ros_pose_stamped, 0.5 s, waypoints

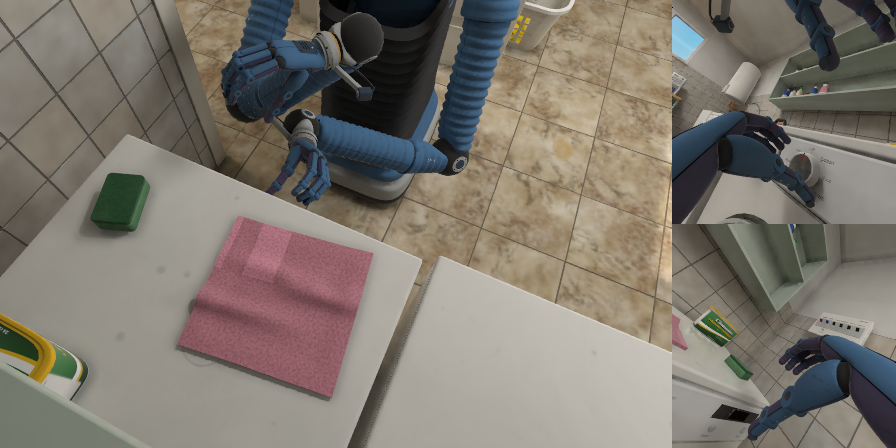R 707 -28 919, 67 -47 -58, 47 -33 82, 90, tips 15 -11 143, 23 94 142, 6 94 142, -10 94 138. L 770 54 777, 100 0 1, 1 -82 -58, 73, tips 15 3 142, 23 -85 142, 6 -85 142, -11 -86 137. Camera 1137 324 1508, -42 -18 -89, -42 91 2
right_pose: {position: {x: 0.7068, y: -0.0279, z: 0.9189}, orientation: {x: 0.787, y: 0.411, z: 0.213, w: 0.409}}
right_gripper: {position: 0.0902}
right_thumb: {thumb_x: 0.0148, thumb_y: -0.0114, thumb_z: 0.1434}
right_index: {index_x: 0.0230, index_y: 0.0935, index_z: 0.1420}
right_middle: {middle_x: 0.0056, middle_y: 0.0940, middle_z: 0.1422}
right_ring: {ring_x: -0.0103, ring_y: 0.0943, ring_z: 0.1375}
left_pose: {position: {x: 0.7699, y: 0.0536, z: 0.7771}, orientation: {x: -0.672, y: 0.212, z: -0.676, w: 0.215}}
left_gripper: {position: 0.0728}
left_thumb: {thumb_x: 0.0150, thumb_y: 0.0027, thumb_z: 0.1423}
left_index: {index_x: 0.0229, index_y: -0.0852, index_z: 0.1422}
left_middle: {middle_x: 0.0059, middle_y: -0.0849, middle_z: 0.1419}
left_ring: {ring_x: -0.0107, ring_y: -0.0861, ring_z: 0.1374}

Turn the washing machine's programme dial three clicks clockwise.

right_pose: {position: {x: 0.7067, y: -0.0278, z: 0.9189}, orientation: {x: 0.787, y: 0.411, z: 0.213, w: 0.409}}
right_gripper: {position: 0.0908}
right_thumb: {thumb_x: 0.0149, thumb_y: -0.0117, thumb_z: 0.1433}
right_index: {index_x: 0.0230, index_y: 0.0941, index_z: 0.1419}
right_middle: {middle_x: 0.0055, middle_y: 0.0942, middle_z: 0.1422}
right_ring: {ring_x: -0.0103, ring_y: 0.0944, ring_z: 0.1375}
left_pose: {position: {x: 0.7933, y: 0.0529, z: 0.7765}, orientation: {x: -0.673, y: 0.213, z: -0.675, w: 0.214}}
left_gripper: {position: 0.0551}
left_thumb: {thumb_x: 0.0150, thumb_y: -0.0053, thumb_z: 0.1431}
left_index: {index_x: 0.0229, index_y: -0.0755, index_z: 0.1422}
left_middle: {middle_x: 0.0058, middle_y: -0.0752, middle_z: 0.1419}
left_ring: {ring_x: -0.0107, ring_y: -0.0764, ring_z: 0.1375}
